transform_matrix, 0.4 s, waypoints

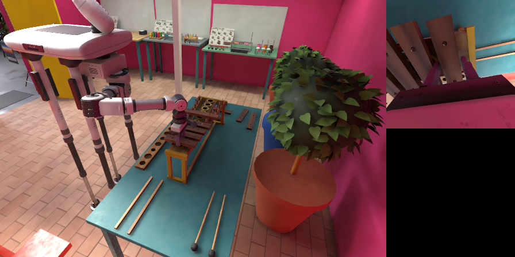R 669 -114 254, 1 1 -100, 0 -100 -1, 49. Base. Camera 1027 -891 933, -28 77 -58, 93 36 1
matrix: 1.000 0.000 0.008 0.669 0.000 -1.000 0.007 -0.114 0.008 -0.007 -1.000 0.254; gripper: 0.049
base: 0.000 0.000 0.000

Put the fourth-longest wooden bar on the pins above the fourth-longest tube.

matrix: 1.000 0.000 0.008 0.669 0.000 -1.000 0.007 -0.114 0.008 -0.007 -1.000 0.304
